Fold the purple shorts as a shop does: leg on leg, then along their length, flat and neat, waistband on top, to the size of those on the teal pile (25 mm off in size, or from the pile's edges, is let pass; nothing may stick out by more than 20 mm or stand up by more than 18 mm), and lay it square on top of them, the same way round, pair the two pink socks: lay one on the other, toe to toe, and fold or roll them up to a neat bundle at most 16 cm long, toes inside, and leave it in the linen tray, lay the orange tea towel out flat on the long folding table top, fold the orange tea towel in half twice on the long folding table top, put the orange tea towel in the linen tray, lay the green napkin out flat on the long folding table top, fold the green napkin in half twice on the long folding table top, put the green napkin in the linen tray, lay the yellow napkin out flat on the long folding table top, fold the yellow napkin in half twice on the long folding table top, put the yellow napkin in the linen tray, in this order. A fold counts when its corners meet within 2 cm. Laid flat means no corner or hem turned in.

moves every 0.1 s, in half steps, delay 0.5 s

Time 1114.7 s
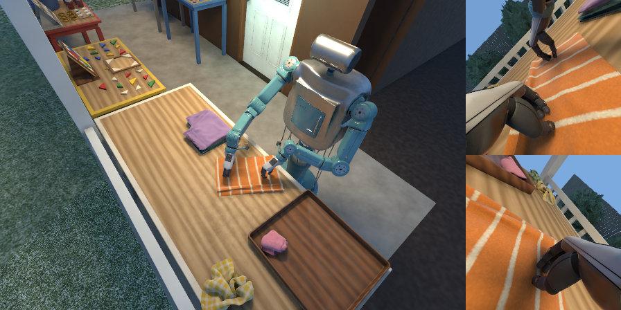C550 R503788453499600499469499405015t515532624i521561625m504563625e543734540 L559788454499600500584501554017t515469625i521438625m504438625e649754445

R512502491500484500500t499492502 L508502523500482500500
R512504491500484500500t500492502i500506501 L508502523500484500500
R513504492501484498500t500494502i500505501 L506502522500484500500
R516504492501482498500t500494502 L506502522500484500500t500502500i500501500m500499500
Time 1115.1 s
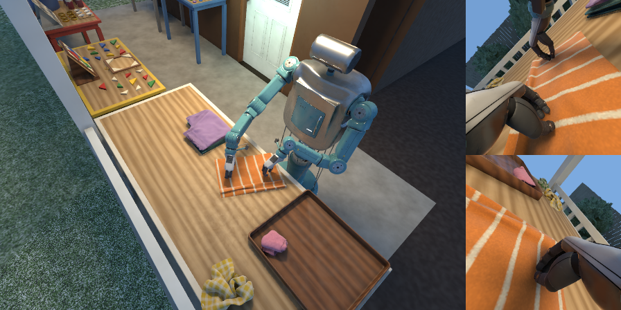C550 R505788450499600499480499402005t516539622i521557624m504560624e543732537 L561788458500600499577501564016t515469624i521437625m504438625e648755451

R516504492500482500500 L505504524501484498500
R516504492500484500500 L505502524501484498500
R518504493501484498500t502499500i500499500 L503502522500484500500
R518504493501484498500 L503502522500484500500
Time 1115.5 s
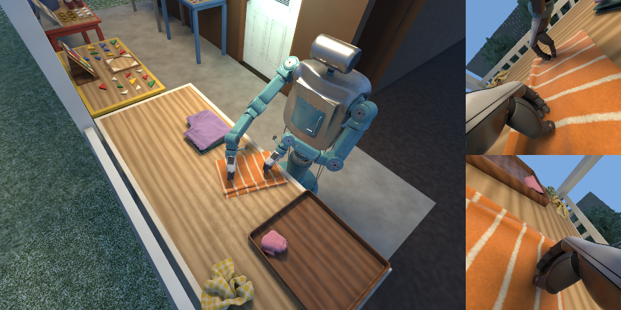C550 R507788448499600499492499400016t515532624i521562625m504563625e543729534 L562788463499600499569501573017t515469624i521437625m504438625e647757456

R518504493498484499500t502501500 L503502522500484500500
R519504494498484499500t502502500i500499500 L503502522498484499500i500501500
R518504496500486500500 L504502521498484499500
R514502495500488500500t502503499 L504502515500488500500
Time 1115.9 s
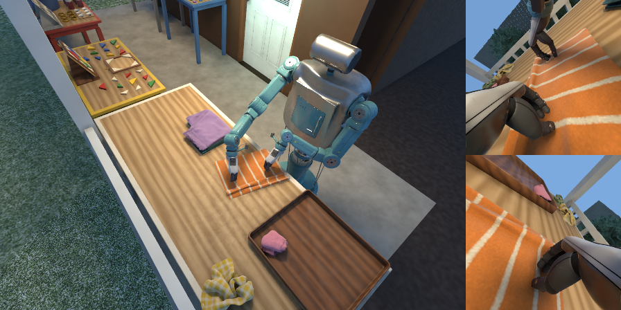C550 R511788447499600499504499400021t514528625i521564626m504563625e543727531 L563788467499600500560501580018t515470624i521437626m504437625e645758462

R510502497 L500502510500492500500
R504502498501498498500t502503499 L499502504t500500501
hold
R500502500
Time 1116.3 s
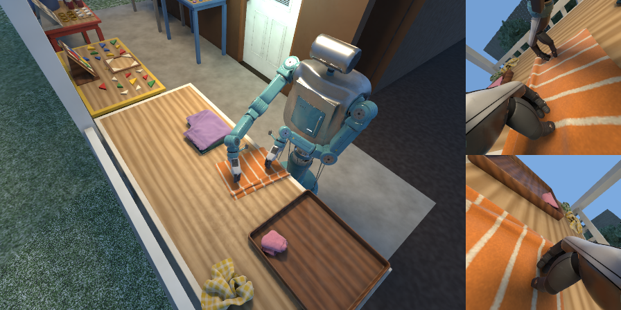C550 R514788445500600499516499401020t514528625i521563626m504563625e544726528 L564788472500600499550501587018t515470624i521437626m504437625e643758468

hold
hold
R500502500500498500500 L499504502t500501500
L498502503500498500500
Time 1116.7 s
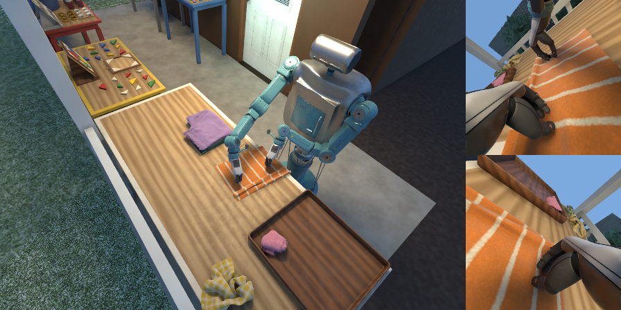C550 R515788445500600499519499402017t516531624i521563625m504563625e545725527 L564788473500600499547501588017t515469625i521437626m504437625e642758470

Rt500500501 L495502506500496500500
R500502500500498500500 L491502508500496500500t501501500
Rt499500500 L490502510500496500500i500500499
R497504500500498500500t499500500 L490502510500494500500
R497504500500498500500 L491502508500494500500t501501500
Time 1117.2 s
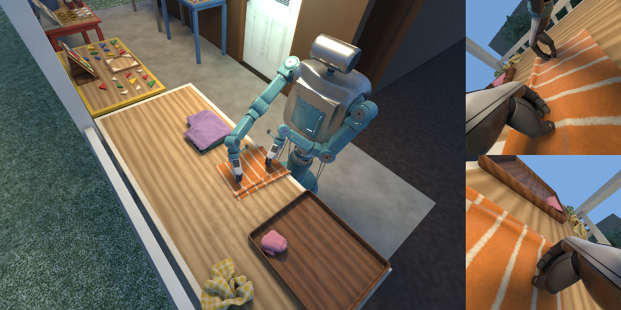C550 R515788445500600499520499402017t516531624i521563625m504563625e545724527 L564788474500600499546501589017t515469625i521438626m504437625e642758471

R497502500500498500500 L490502510500496500500m500501500
R497502500500498500500 L490502510500496500500t501502500i500500501
R497502500498496499500 L490500510502494501500
Rt498499500 L492502507
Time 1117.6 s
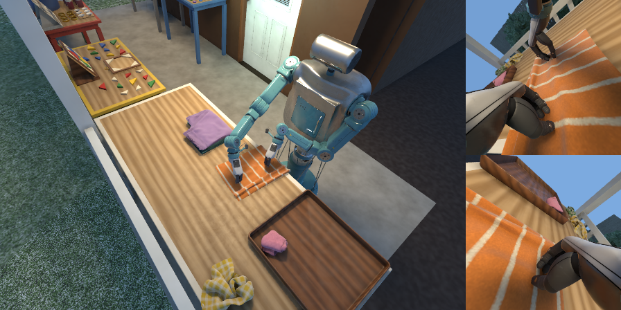C550 R515788445500600499521499402017t516531625i521563625m504563625e545724526 L562788476500600499543501590016t515469624i521438625m504437625e640757473

L495502504500496500500t501501500i500499500
R500500500 L500500500500500500500
hold
hold
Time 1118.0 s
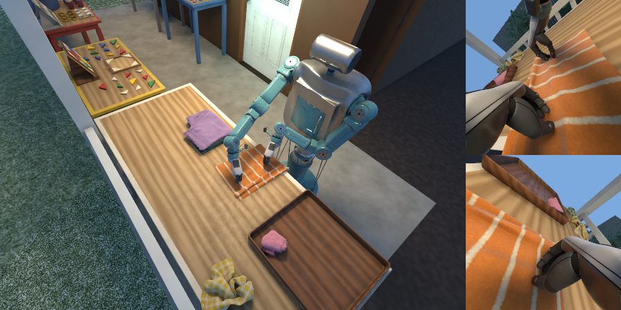C550 R515788445500600499523499403016t516532625i521563625m504563625e545722525 L561788478500600499539501592017t515470624i521438625m504437625e637757476

hold
Lt500499500
hold
hold
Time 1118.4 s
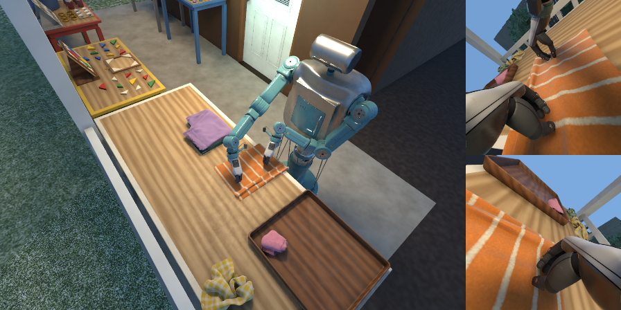C550 R515788445501600498523498403017t515531624i521563626m504563625e544722525 L561788478500600499539501592018t516470624i521437625m504438625e637757476

R498474503t500499500 L502476497500508500500e493498472
R498452509500502500500e475518544 L506452489499514502500e488494443
R501450518496514502500t501500500 L508448479498520503500e496492432
R508462529492526501500 L511458476495522506500
R512468537489534502500 L512466474492522507500
R514472541488536503500 L512472471491522508500
R513476545488536503500e517554578 L508478469491522508500
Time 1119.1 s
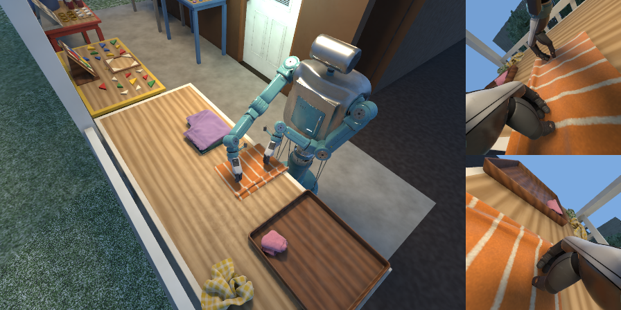C550 R514783446500600498523498403018t514530625i521563625m504563625e542724529 L561783477499600499543502590017t516469624i521437625m504438625e636756470

R514480548486538502500 L508480469491524508500
R516482555488538503500 L507482468491522508500
R519484564488538503500 L507484465490522510500
R523486570488538503500 L507486465490522510500
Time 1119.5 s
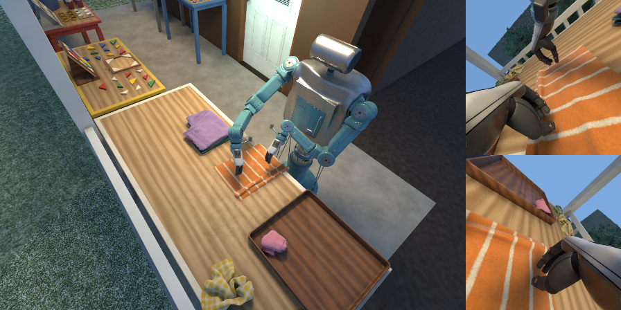C550 R516776452497600492501492400018t515530625i521563626m504563625e540735547 L563775471493600494557508582017t516469624i521437625m504438625e640756460

R523490572488536503500 L508488466491522508500
R525492576488536503500 L507492465491522508500
R529494582488538503500 L505494464490522510500
R531494588489538504500 L505494464490522510500
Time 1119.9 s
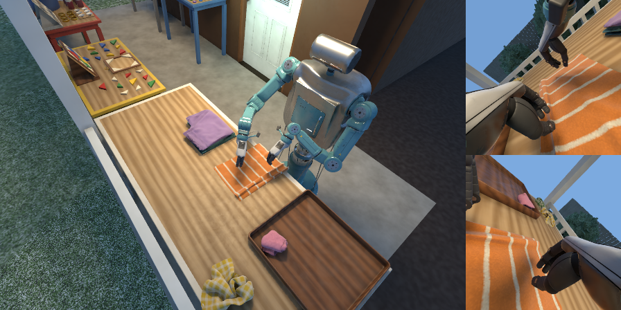C550 R520772464491598484474482405018t515530625i521563626m504563625e546745563 L564772464485598490569518571017t516469624i521437625m504438625e646755450

R531496591489536504500 L505496464491522508500
R525498576492530504500 L504498468494516508500
R519502554494522501500 L502500477496512505500
R510504527
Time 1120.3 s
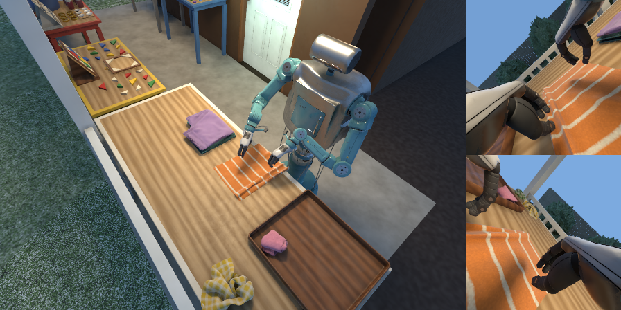C550 R525769480484596478451473417018t515530625i521563626m504563625e558753578 L565769456477596486578527557017t516469624i521437625m504438625e655752439

R503502510500504500500 L498500496
hold
hold
hold
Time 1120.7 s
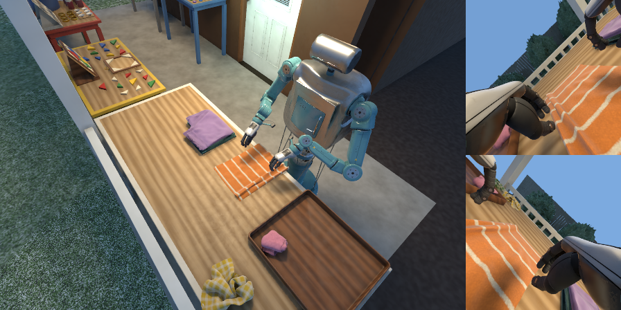C550 R530768495477594475435466432018t515530625i521563626m504563625e572756591 L566769450470594484582534545017t516469624i521437625m504438625e662747432

hold
hold
R500502497 L500502500
hold
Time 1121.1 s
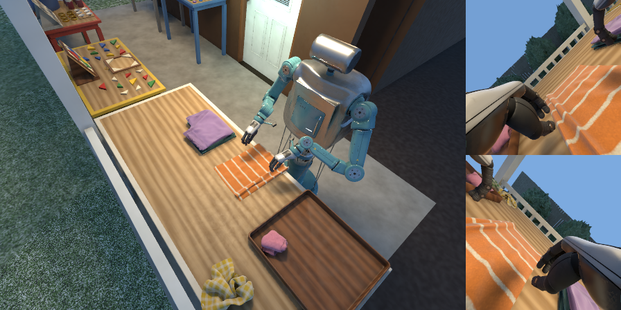C550 R530769497476594476434466433018t515530625i521563626m504563625e574756592 L566769449470594485583534545017t516469624i521437625m504438625e663747431

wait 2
B496499500
L498500499 B485497500
L502498501499500502500 B470494499
B457491499
L504498505 B448489499
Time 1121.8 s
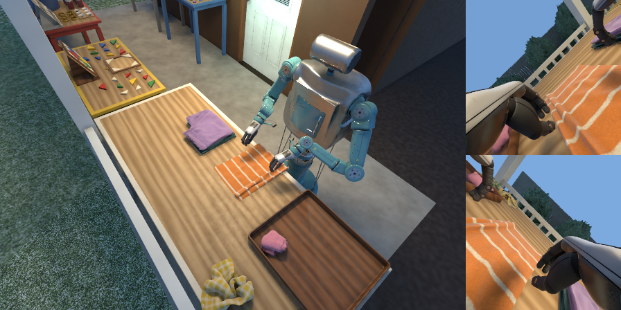C550 R530769496476594476434466433018t515530625i521563626m504563625e574756592 L566769449470594485583534545017t516469624i521437625m504438625e663747431

B446489499
B450490499
B459491500
R498502499 B472494500
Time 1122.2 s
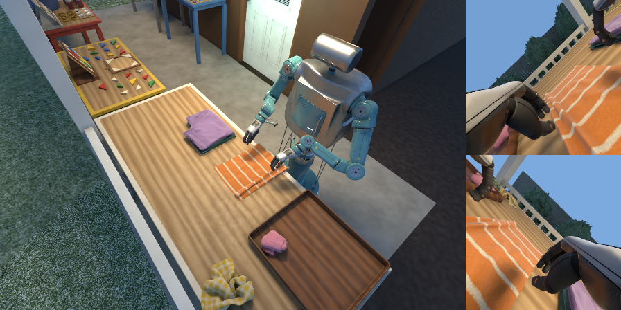C550 R536769503476594476434466433018t515530625i521563626m504563625e581756600 L571769456470594484583534545017t516469624i521437625m504438625e670747440

B488498500
hold
hold
hold
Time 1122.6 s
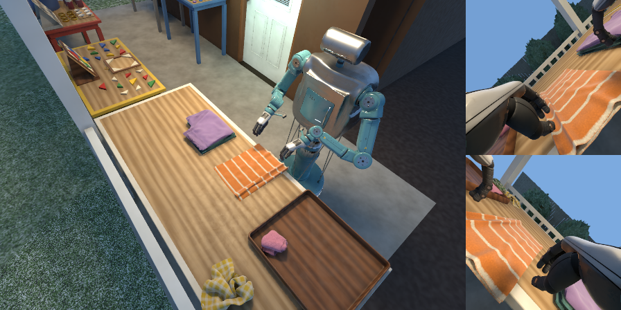C550 R552769521476594476434466433018t515530625i521563626m504563625e596756617 L587769474469594484583535544017t516469624i521437625m504438625e685747457

hold
hold
hold
hold
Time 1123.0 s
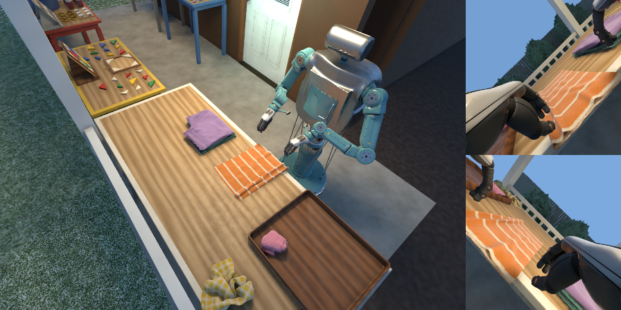C550 R555769524476594476434466433018t515530625i521563626m504563625e598756619 L590769477469594484583534544017t516469624i521437625m504438625e687747459

hold
R507506500495500504500t500495500i500505500m500505501 L507506500498500506500t499505500i500495500m500494500
R514514501490500510500t500490500i500511500m500511501 L517512500493500512500t499511500i500489500m500488500
R526520502484500518500t500488500i500513500m500513500 L527518500487500520500t500516500i500485500m500484500
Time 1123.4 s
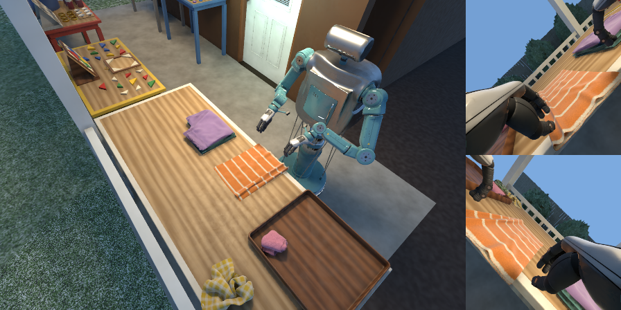C550 R555769524476594476434466433018t515530625i521563626m504563625e598756619 L590769477469594484583534544017t516469624i521437625m504438625e687747459

R532522504480500520500 L534522501486500525500t500515500i500486500m500486500
R535526504479500522500i500504500 L537526501485500526500
R532526504478500523500m500501500 L536528499484500528500
R532526504478500523500 L533528500484500528500
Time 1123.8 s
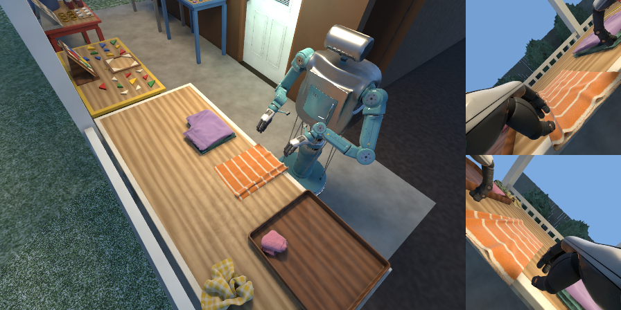C550 R555770524474593474434463434023t515528625i521565626m504566625e602756621 L590770477467593483582537544023t515472624i521434625m504434625e690748459

R532526501479500522500e618490484 L532526501485500526500e542498517
R526520499481500518500e608488466 L526522502489500522500
R520518500488498513500 L517516500494500515500
R512512501 L508506499497500508500
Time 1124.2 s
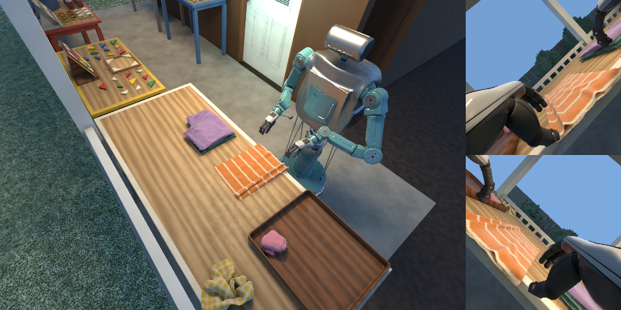C550 R561774524461584461441445441044t515518625i521576626m504577625e619756627 L597774477451584474574555539054t515488624i521419625m504419625e704748463

L503502500498500503500
hold
hold
hold
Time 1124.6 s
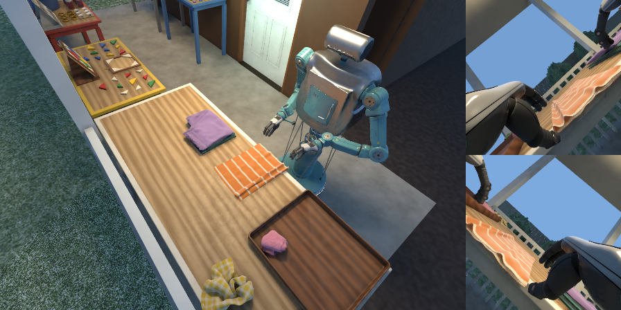C550 R567778524450571450450430450044t515518625i521576626m504576625e641753621 L602779477438571467563570534056t515489624i521418625m504418625e711747465

hold
hold
R498498499
R500496497
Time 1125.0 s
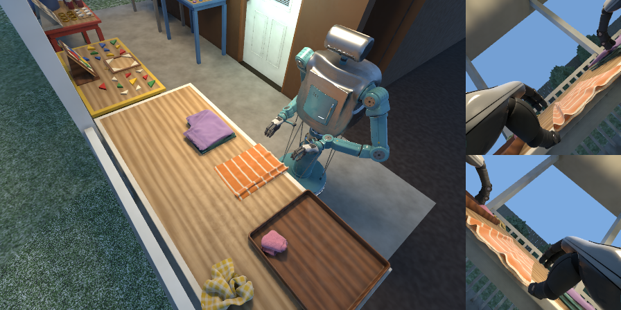C550 R568779525450570449451428450044t515518625i521576626m504576625e644753620 L603779477436569466561572533056t515489624i521418625m504418625e711747466

hold
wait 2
Re490502507
Re478504516
Re465504523
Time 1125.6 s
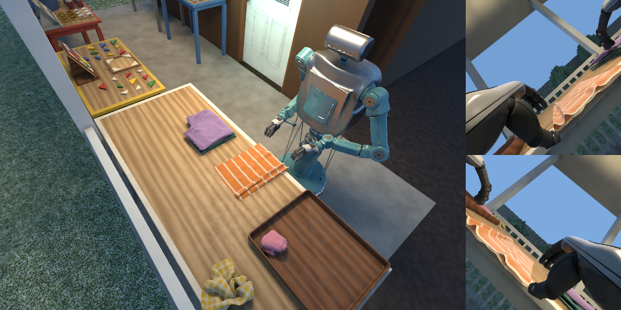C550 R568779524450570449451428450044t515518625i521576626m504576625e643753620 L603779477436569466561572533056t515489624i521418625m504418625e711747466

Re457504527
R497506500t500496500i500504500m500504500e459504521 L497504498t500499500i500501500m500501500
R492514497e470506507 L492510494
R487524490e474508495 L486518489
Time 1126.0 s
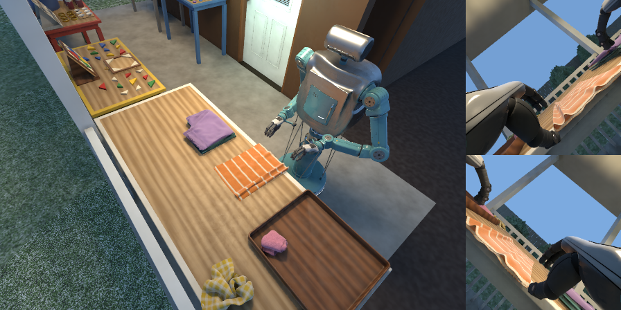C550 R568779524449570449451428450044t515518625i521576626m504576625e641754622 L603779477436569466561572533056t515489624i521418625m504418625e711748466

R482532487t500498500e467510490 L481526486
R479536484 L478530483
R476532482e470512480 L473528482
R476526479e464512481 L472522481501498498500
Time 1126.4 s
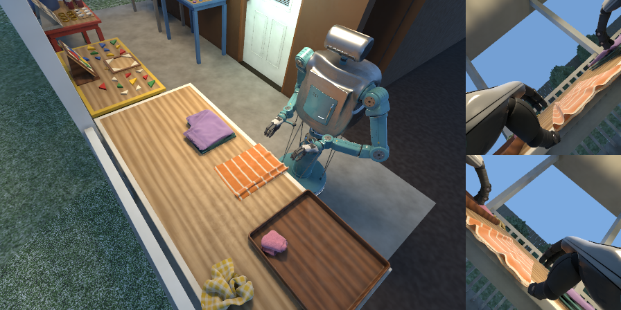C550 R567780524449570449451428450050t515515625i521579626m504579625e634754626 L602780476436569466561572533055t515488624i521419625m504419625e710748466

R474522478e455510483 L472520481
R474518478 L470514483
R472514477e467508478 L469510482
R472510474 L467506480
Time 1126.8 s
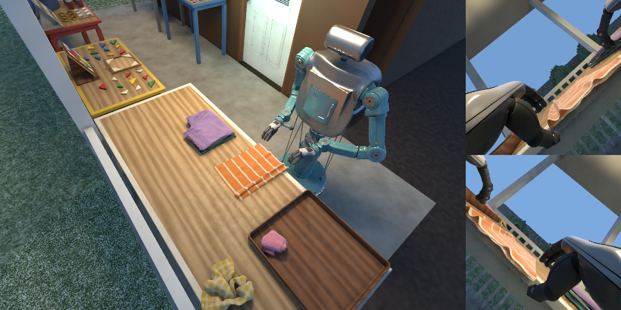C550 R563787521449570449451428450052t515513625i521580626m504580625e627757622 L597786473436569466561572533054t515488624i521419625m504419625e706749466

R470506473 L466506479
R474504475 L469504482
R481502478e477504480 L477502488
R488502486 L486500492
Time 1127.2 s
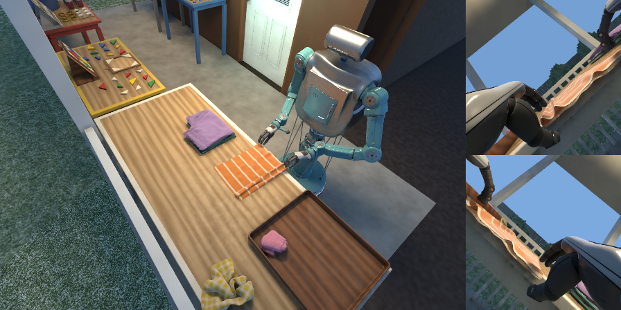C550 R557791516449570449451428450052t515513625i521580626m504580625e619759618 L591789469437570466561572533054t515488624i521419625m504419625e701751467

L494500495
hold
hold
hold
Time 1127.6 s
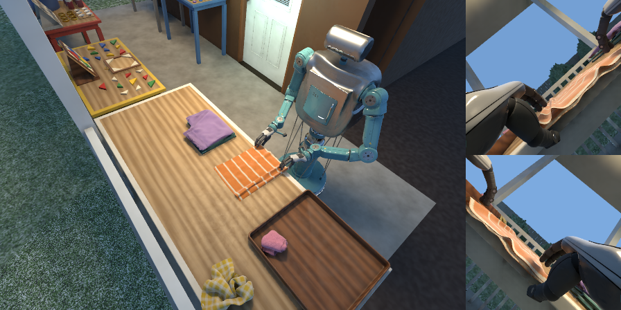C550 R552792511449570449451428450052t515513625i521580626m504580625e615760613 L585790465437570466561571533054t515488624i521419625m504419625e696752466

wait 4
R503494502t500506500i500494500m500494500 L505496504t500494500i500506500m500506500
R508486506t500512500i500489500m500489500 L510492507t500489500i500511500m500511500
R510482507t500512500i500488500m500488500 L511490508499502502500t500488500i500512500m500512500
R508482506t500505499i500497499m500498499 L510490507t500499500i500501500m500501500
Ri500498500m500499500 L506494505t501493499i500504499m500502499
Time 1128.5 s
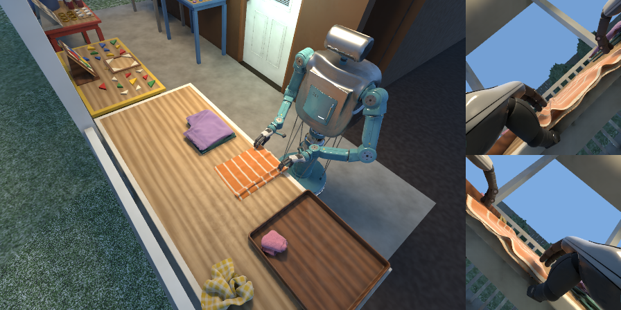C550 R551792510450570449451428450052t515513625i521580626m504580625e614760612 L584790465437570466561571534054t515488624i521419625m504419625e695752466

R502496501t500501500i500498500m500499500 Lt500498500i500503500m500503500
Rt501508499i500493499m500495500 Lt500497500
Rt500500501i500499500m500498500 Lt500499500i500501500m500501500
Rt500502500i500498500m500499500 Lt501490498i500506499m500503499
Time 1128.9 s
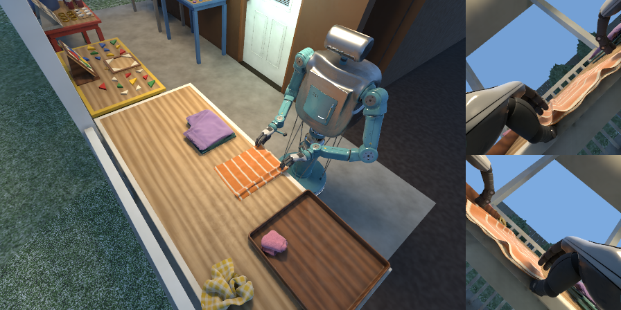C550 R553788511450570449451428450030t515525624i521569625m504569625e615760614 L586788466436569466561572533033t515478624i521430625m504430626e697751466

Rt500498500i500502500 Lt500498500i500502500m500501500
R502500501t500504500i500497500m500496500 L500498500t500494499i500505499m500503499
R503498502i500496500 L504498501t499501501i500501500m500503500
R504496505t500504500m500495500 L508496503t499499501i500503501m500504501
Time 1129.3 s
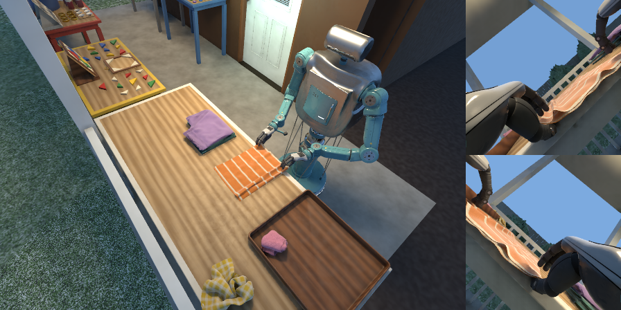C550 R553788511449570449451428450023t516528624i521565625m504567625e615760615 L586788467436569466561572533028t515475624i521432625m504432625e698751466

R505496506t500504500i500496500m500495500 L509496504501500498500t500499501i500502501m500504501
R504498505498500499500t500504500i500496500m500495500 L508498503t500496500i500504500m500505500
R503498502t500504500i500496500m500495500 Lt500495500i500506500m500506500
Rt500504500i500495500m500495500 Lt500496500i500505500m500506500
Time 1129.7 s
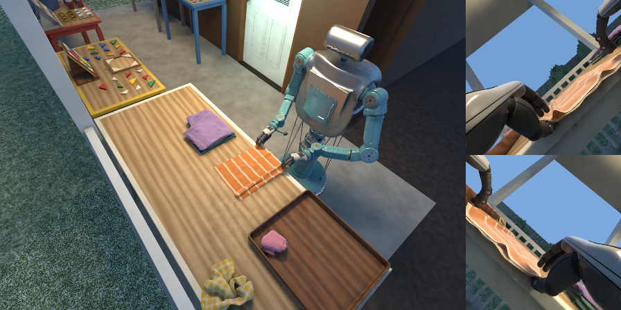C550 R553788512449570449451428450020t515529624i521564625m504564625e615760615 L587787467436569466561572533018t516469623i521437625m504435625e698751466

R500500500t500504500i500496500m500495500 Lt500496500i500505500m500505500
Rt499504500i500495500m500495500 Lt500496500i500506500m500506500
Rt499504500i500495500m500495500 Lt500496500i500506500m500506500
Rt500504500i500495500m500495500 Lt500495500i500507499m500506499
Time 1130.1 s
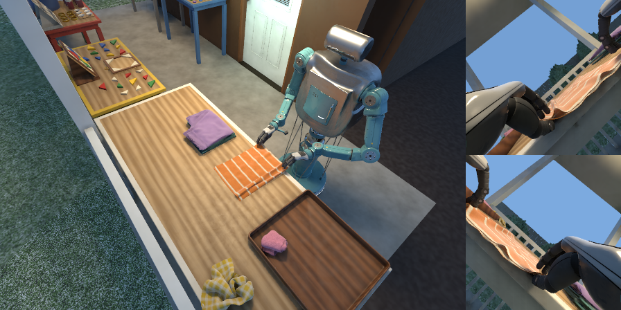C550 R554787512450570449451428451010t516534624i521559625m504559625e616759616 L588787467437570467562571533011t515467624i521441626m504441625e699751466

Rt500505500i500494499m500494500 Lt500494500i500506498m500507499
Rt500507499i500493498 Lt500493499
Ri499495498m500497498 Lt501488496i499508497m501505497
Rt501517494i498490496m501494496 Lt502479492i498514494m501508495
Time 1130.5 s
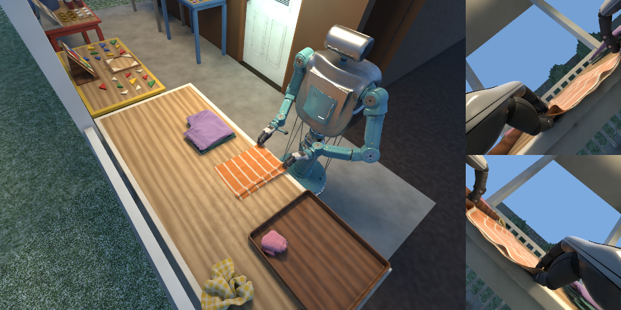C550 R554787513450570449451428451001t515538625i521554626m504553626e616759616 L588787467437570467562571533001t515463625i521447626m504447626e699751466

Rt503525490i498484494m501491495 Lt503472488i497519491m501511494
Rt503528488i498481492m501490495
Lm502509495
Rt503528488m501489494 Li497518492
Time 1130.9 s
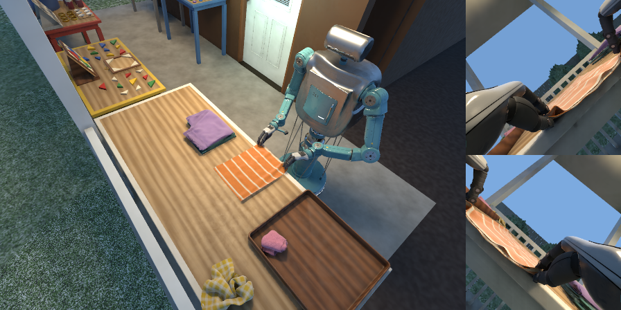C550 R554787512450570449451428451000t515537626i522552626m504550627e616759616 L588787467437570467562571533000t515463626i522449626m504450627e699751466

hold
hold
hold
hold
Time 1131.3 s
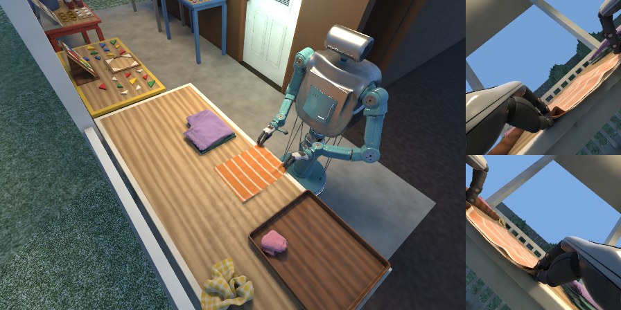C550 R554787512450570449451428451000t514539625i523550626m504550626e616759616 L588787467437570467562571533000t515463625i522450625m503452625e699751466

L496496499t502477490i499513494m500504496
L492492497t501494497i500496500m499491500
L491490496t499512499i499481501m499481500
L491490496t499518500i497477501m500478501
L491488496t500520500i499479499m500482500
L492488494t500510500i499489499m500491500
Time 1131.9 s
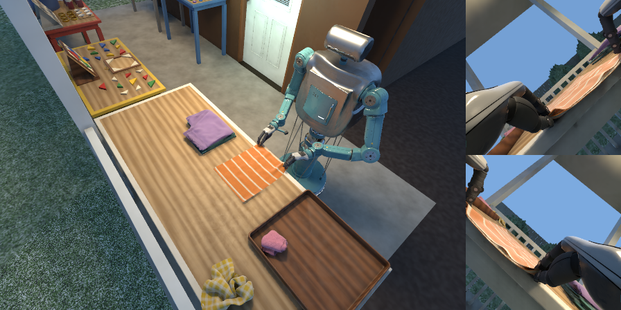C550 R554787512450570449451428451000t514539625i522550626m503550626e616759616 L588787467437570467562571533000t516463625i523451625m505451625e699751466

L495492496
Li499499500
hold
hold
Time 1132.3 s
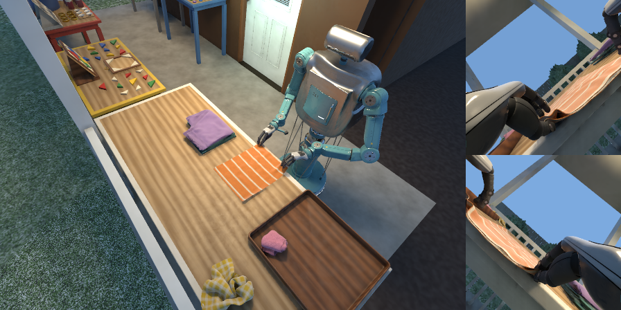C550 R554787512450570449451428451000t514539625i522550626m503550626e616759616 L586785466437570467562571533033t515477625i522430626m504429626e698751465

hold
L506504499t500494500i500504500m500505500e501496496
L510510500
L511512498t500495500i500504500m500505500
L510512500t500496500i500504500m500505500
L511510498500498500500t500496500i500504500m500505500
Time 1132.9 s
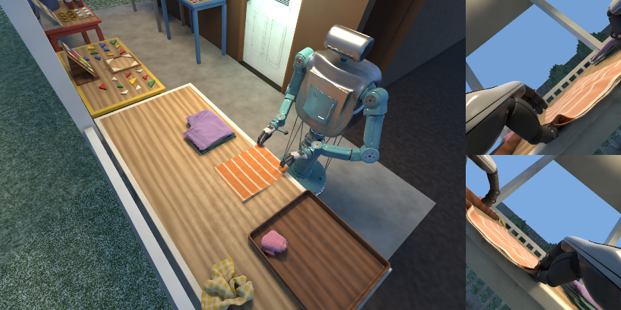C550 R554787512450570449451428451000t514539625i522550626m503550626e616759616 L585784466437570467562571533041t515481624i521425625m504426625e698751465

L511510498t500496500i500504500m500505500
L508508499t499495500i500504500m500505500
Lt499495500i500504500m500505500
Lt500496500i500504500m500505500
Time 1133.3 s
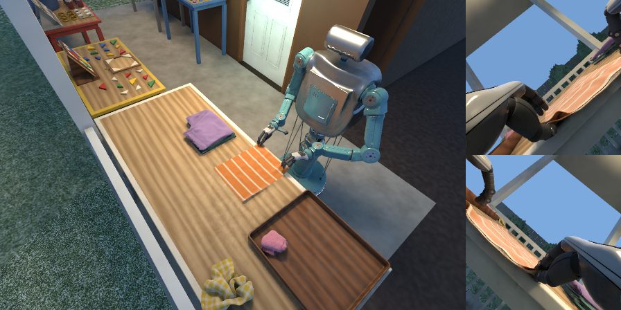C550 R554787512450570449451428451000t514539625i522550626m503550626e616759616 L587786466437570467562571533029t516475624i521430625m504432625e699750464

Lt500495500i500504500m500506500
Lt500495500i500504500m500506500
Lt500495500i500504500m500506500
Lt500495500i500505500m500506500
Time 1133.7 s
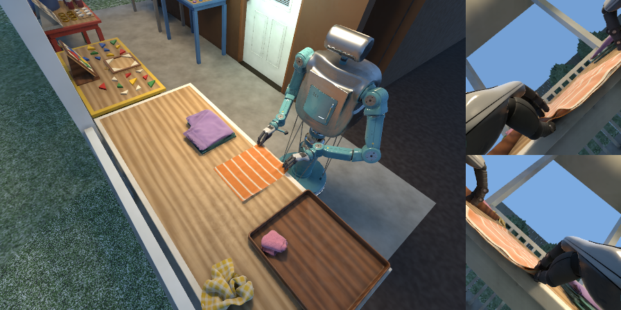C550 R554787512450570449451428451000t514539625i522550626m503550626e616759616 L589787465437570466561571534018t515469625i521435625m504438626e700750465

Lt500495500i500505500m500506500
Lt500494499i500505500m500506499
Lt500493499i500505500m500505499
Lt500495500i500506500
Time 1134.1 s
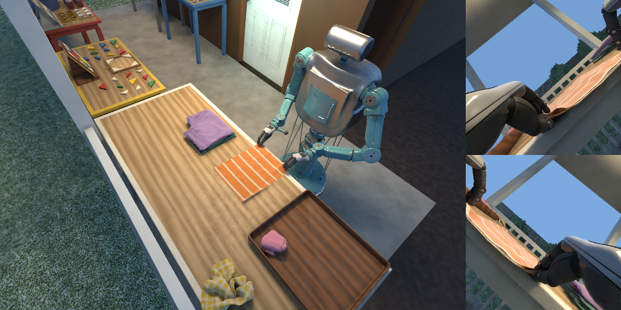C550 R554787512450570449451428451000t514539625i522550626m503550626e616759616 L589787465437570466561571534006t515464625i521440625m504445626e700750465

Lt500496499i500507499m501503499
Li500508498
Lt500486496i499508497m501507497
Lt501477492i498512495m500510495
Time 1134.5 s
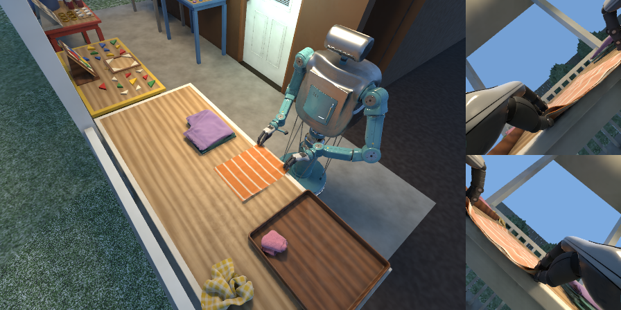C550 R554787512450570449451428451000t514539625i522550626m503550626e616759616 L589787466437570466561571534001t515462625i521444626m504449627e700750465

Lt502469487i498516492m501512493
hold
R500498500 L500498500i499517492
R498486499503500500500 L499486502501500498500
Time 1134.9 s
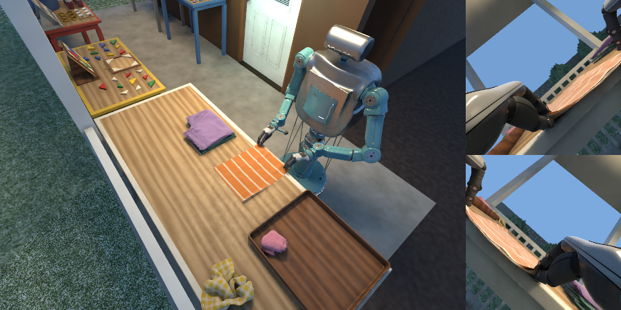C550 R554787512450570449451428451000t514539625i522550626m503550626e616759616 L589787466437570466561571534000t516464626i522449626m504449627e700750465

R497472498505500496500 L497472500502500497500m496513493
R496452495508500493500 L497454498503500492500
R499436492509500492500e432490514 L495438496506500489500i495516493e496482469
R499430492510498490500 L492430497507500488500
